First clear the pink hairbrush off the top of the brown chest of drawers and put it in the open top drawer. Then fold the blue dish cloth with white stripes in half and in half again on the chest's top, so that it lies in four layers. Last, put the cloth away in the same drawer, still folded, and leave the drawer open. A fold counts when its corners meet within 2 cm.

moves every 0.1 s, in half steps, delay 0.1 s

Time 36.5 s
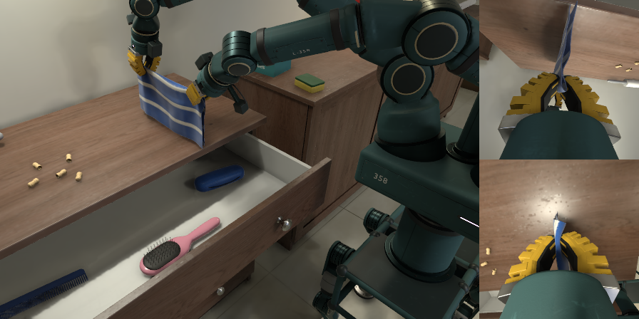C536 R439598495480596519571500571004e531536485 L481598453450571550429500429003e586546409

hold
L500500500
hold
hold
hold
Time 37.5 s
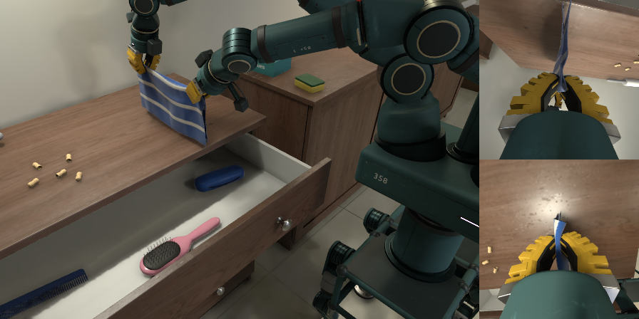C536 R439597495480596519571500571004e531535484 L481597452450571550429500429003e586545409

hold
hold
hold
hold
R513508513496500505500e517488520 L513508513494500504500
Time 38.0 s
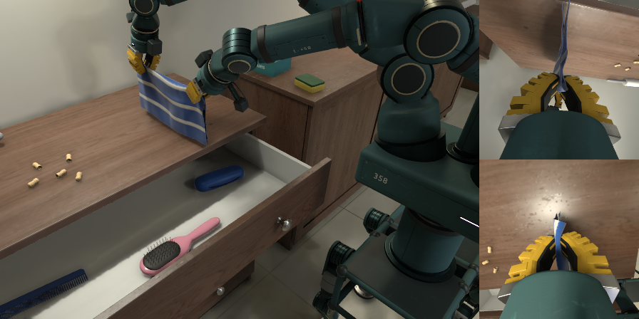C536 R439597495480596519571500571004e531535484 L481597452450571550429500429003e586545409

R526516525490500511500 L526516525488500511500
R536524537487502515500 L536526537485500514500
R538534538485502514500 L538534538487500515500
R538542538485500514500 L538542538487500513500
R541546543485500514500 L540544540485500514500
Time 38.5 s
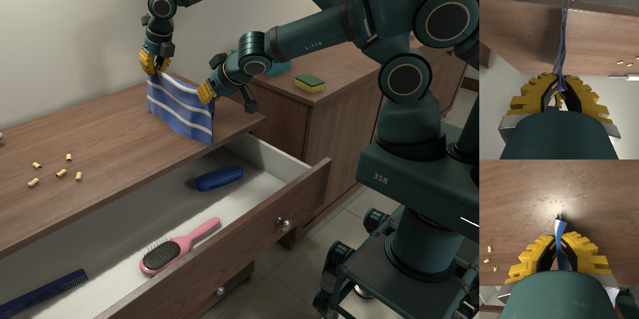C536 R445602501472595512571512570004e539530491 L487602459444570544430488430003e590539413

R541544541487500513500 L541546541485500514500
R541548541487500513500 L542550539487500515500
R540550538485498514500 L540548538487500513500
R541552543485500514500 L541550541486500512500
R540550540487500513500 L540550540487500513500
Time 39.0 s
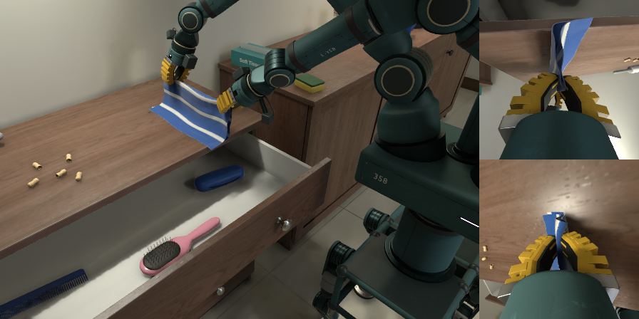C536 R455615511461592500568529568004e547527501 L498614469435567536432471432003e595536422

R537548535490500511500 L536550537488500511500
R534546532491500510500 L532546531491500508500
R531542533492500506500e526526555 L532540531494500506500
R527536528495500503500e523524545 L527536526496500505500
R521526519499500502514 L520526521497500501515
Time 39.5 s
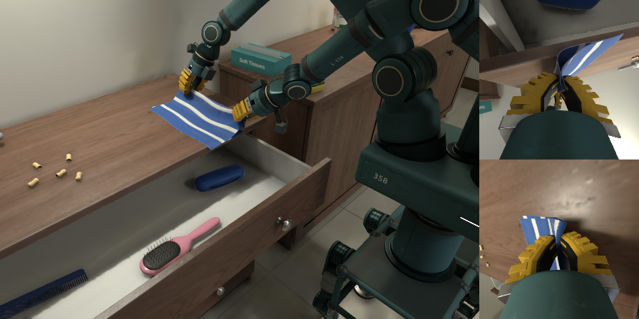C536 R465627521452588492565541564004e553532514 L507626478430565530435459436003e598539434

R507510504 L506510506500500500500
R494496492500500500531 L494496492500500500532
R487490487 L487490483
R487490487 L488490486
R492492491
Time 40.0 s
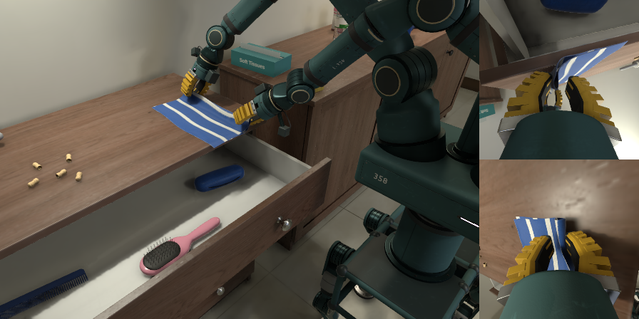C536 R466629522452587491564542564032e555533516 L508628479429564529436458436035e598540435

hold
R500500500 L500500500
hold
hold
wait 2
R510482501 L512482495
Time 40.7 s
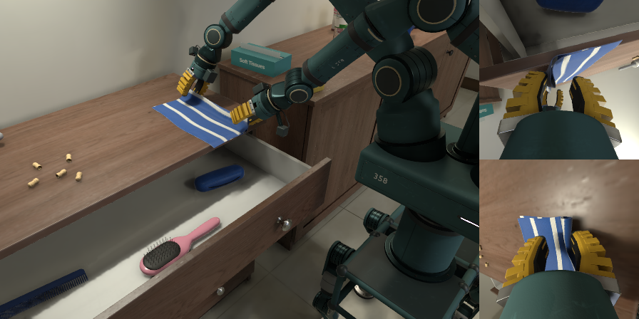C536 R465628521452587491564542564036e554533515 L507628478429564529436458436036e597540434

R520462502 L522464490
R527450500 L529452488
R525456495498504499500 L528456484
R518468489495516496500 L531456470497504497500
R513476485494528494500 L537456451494510494500
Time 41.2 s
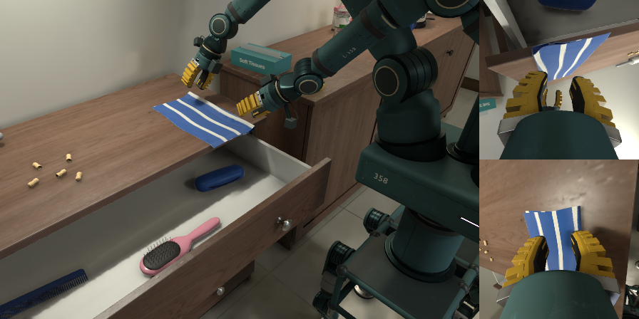C536 R470620521452587491565542563036e560526513 L512619476429564529436458436036e602532431

R512480481494536494500 L542454429489516490500
R511482478494538494500 L542458415487518487500
R510484476494536494500 L543460413486520485500
R510484476492536493500 L544460409486522485500
R510484476494536494500 L544460409485522487500
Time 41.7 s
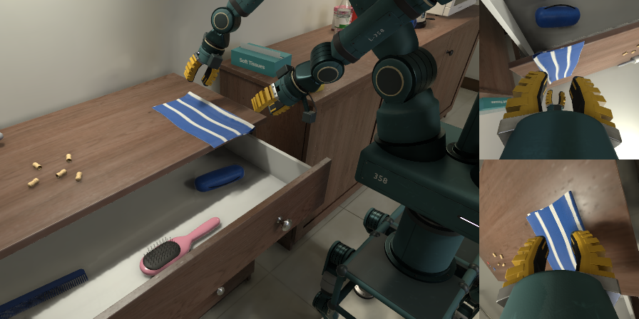C536 R473615517454589499581542541036e559518502 L522609460437571531426458447036e610517414

R512484476494536494500 L543462411485520487500e540462422
R510484476494538494500 L544464409485522487500e541468425
R512484476494538494500 L545468405484522484500e542472427
R511484474492538493500 L545472405484522484500e544478436
R510484476492536493500 L543476407483522486500
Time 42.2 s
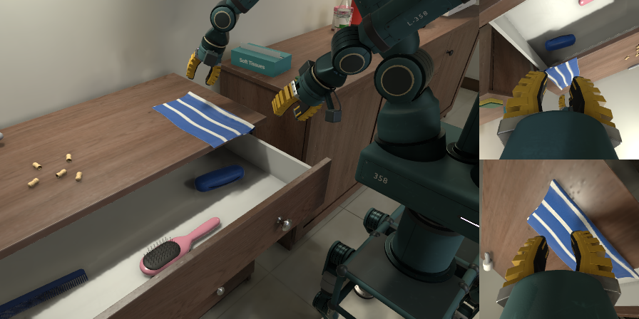C536 R476611510461592508592538507036e560513493 L535598434454583532412462470036e621508394

R509484478494536494500 L543482405483522488500
R510486476494536494500 L545486401483522488500
R510484476494536494500 L545488401483522488500
R510484476492536493500 L543490400482522486500
R510484476492538493500 L543492400482524486500
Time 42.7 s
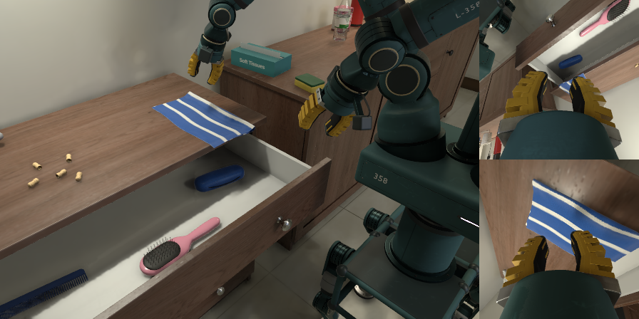C536 R479606503470594513591533474036e561510488 L547594410468591527405469493036e632504381

R510486476492538493500 L543494400483522488500
R511484474494536494500 L543492398483522488500
R512484476494536494500 L543492400481522488500
R510484476494536494500 L543492398481524488500
R509486478494534494500 L540494408483520488500
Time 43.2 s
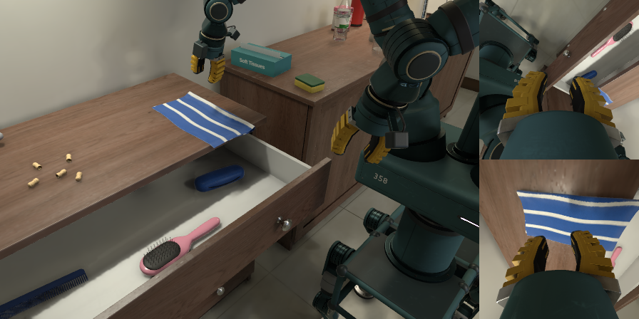C536 R481602497480597515579525443036e562509486 L558591384483597517403480516036e640502373

R507492485495522496500 L525496441490512493500
R502496494 L510498476495506496500
R500500500
hold
R503504497501500503500
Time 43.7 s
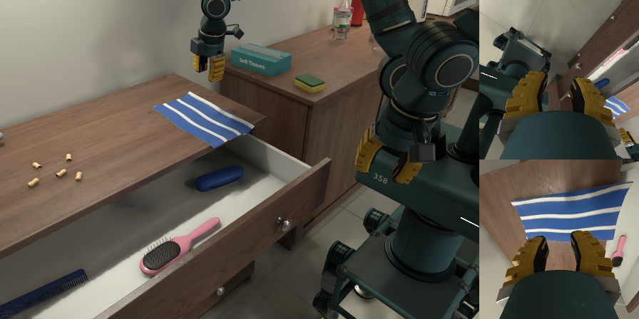C536 R483600494485598515569521431036e562509485 L564590372489599511405487527036e644502370

R518520478511500510500
R535538457521500519500
R544544443526500525500
R543542445526500525500
R542544448524500524500
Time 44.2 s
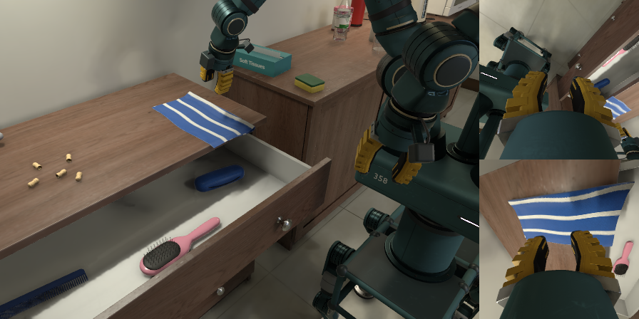C536 R489606487474593527565537434036e565507483 L564590372490599510405487527036e643502370

R542546448524500524500
R543544446526500525500
R543544445527500528500
R544546443527500528500
R544548443527500528500
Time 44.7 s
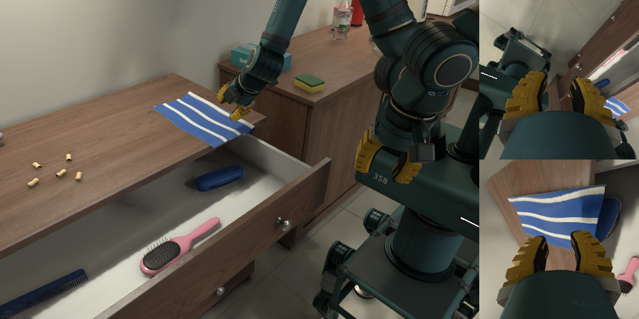C536 R500618473455577546555564446036e558509478 L564590372489599510405487527036e643502370

R534548452524500524500
R520548471517500520500e414568462
R504544493511500512500
R491542510
R482532517
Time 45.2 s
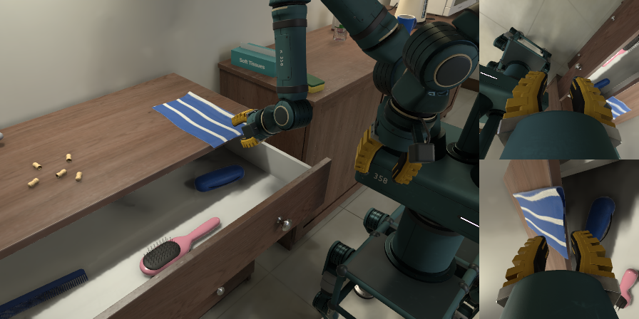C536 R507630463442558558541582459036e537524468 L564590372489599510405487527036e643502370

R478520522
R477506524
R478498522
R484496518
R491498510
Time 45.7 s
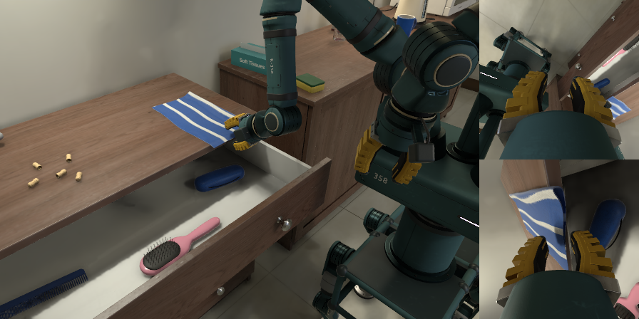C536 R502635468442557558540582460036e534528470 L564590372489599510405487527036e643502370

hold
hold
hold
R499498502500500500490
R497498501500500500479
hold
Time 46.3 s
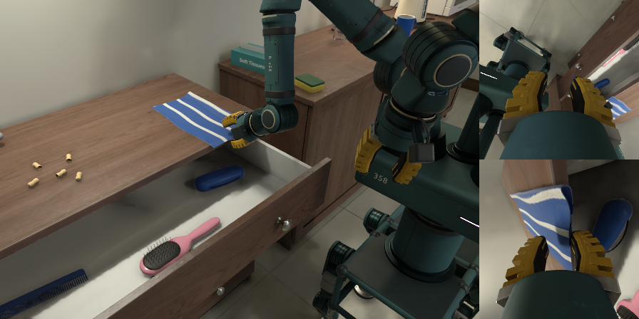C536 R501634470442557558540582459036e534527471 L564591372490599510405487527036e643502370

R499500502
hold
hold
hold
R501500498500500500482
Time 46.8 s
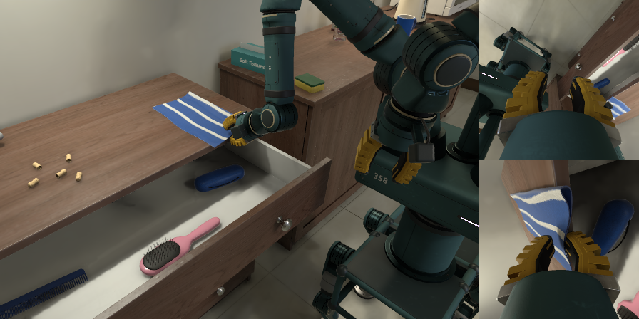C536 R500634470442557558540582459018e535527471 L564590372489599510405487527036e643502370

R500502500
hold
hold
hold
hold
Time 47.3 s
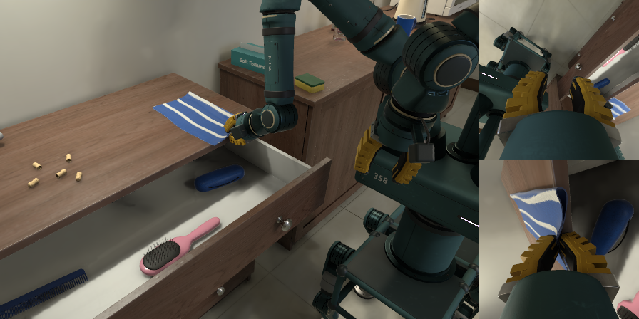C536 R500634470442557558540582459001e534527471 L564590372489599510405487527036e643502370

hold
hold
hold
hold
hold
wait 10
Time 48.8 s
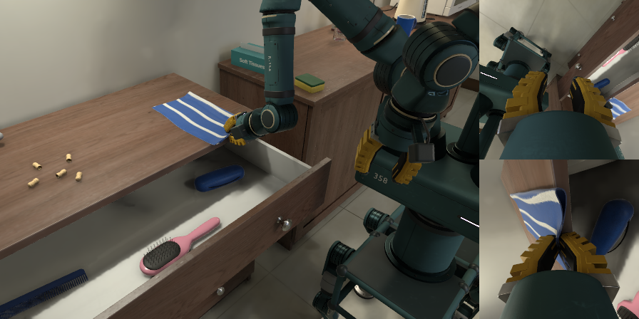C536 R500634470442557558540582459001e534527471 L564590372489599510405487527036e643502370

hold
hold
hold
hold
hold
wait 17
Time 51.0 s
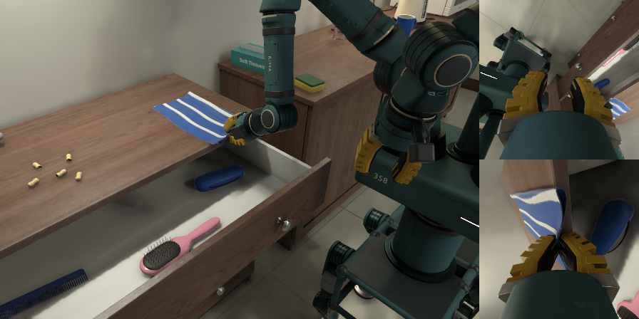C536 R500634470442557558540582459001e534527471 L564590372489599510405487527036e643502370

hold
hold
hold
hold
hold
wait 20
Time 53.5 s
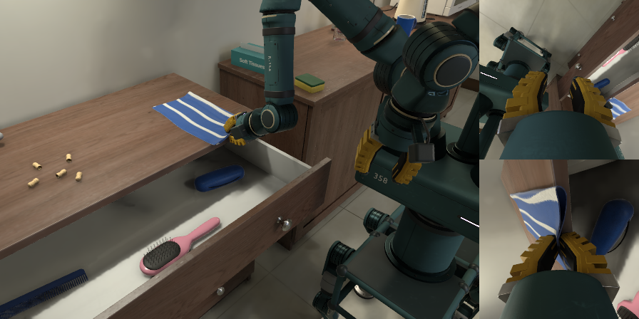C536 R500634470442557558540582459001e534527471 L564590372489599510405487527036e643502370

hold
hold
hold
hold
hold
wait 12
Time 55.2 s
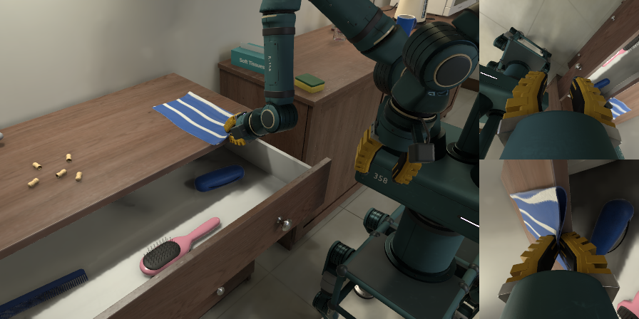C536 R500634470442557558540582459001e534527471 L564590372489599510405487527036e643502370

hold
hold
hold
hold
hold
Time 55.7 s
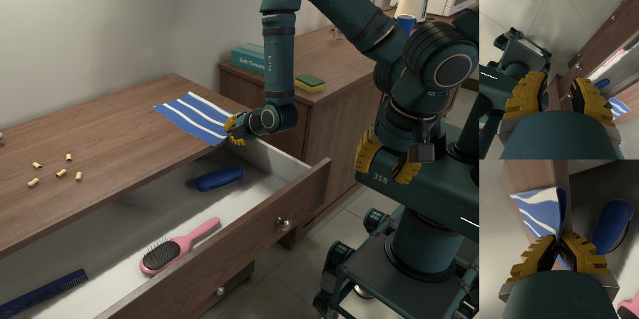C536 R500634470442557558540582459001e534527471 L564590372489599510405487527036e643502370

hold
hold
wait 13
R497484501494500494500
R494468504487500487500
R493458510484500484500
